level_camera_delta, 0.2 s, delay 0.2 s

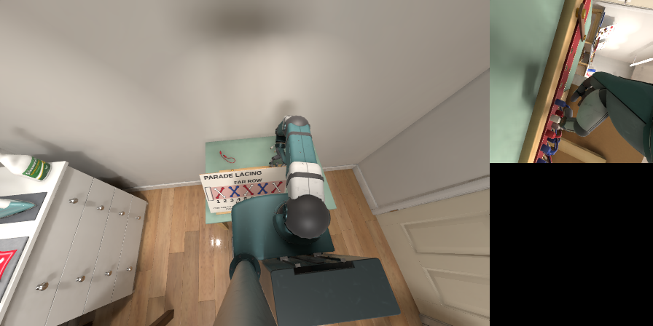R 174 915 419, -63 52 -57, 67 0 -75, 9, tips 18 30 107, 18 64 108, 7 43 70. Base. Head -6 63. Camera 965, 0 89 45, 100 0 0

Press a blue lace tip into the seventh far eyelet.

R524475482509519475499t500500500i500500500m500500504 B500500500
